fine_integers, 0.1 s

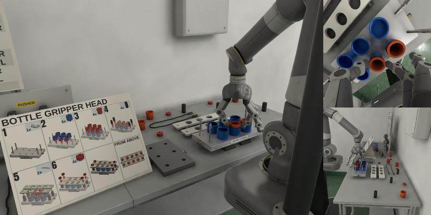R 349 -101 99, -1 -1 -100, -76 -65 2, 42, tips 0 -33 176, 30 95 176, 0 32 178, -30 95 176. Base. Camera -268 625 524, 80 -48 -36, -53 -85 -4
34920,-10139,9891,28432,-12996,-144,4229,0,-3346,17580,3034,9511,17594,0,3214,17807,-3034,9465,17624,0,0,0

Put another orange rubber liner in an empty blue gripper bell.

34926,-10145,9895,28429,-12994,-143,5437,0,-4145,17580,3034,10311,17194,0,3914,17807,-3034,10365,17224,-1,-1,-2
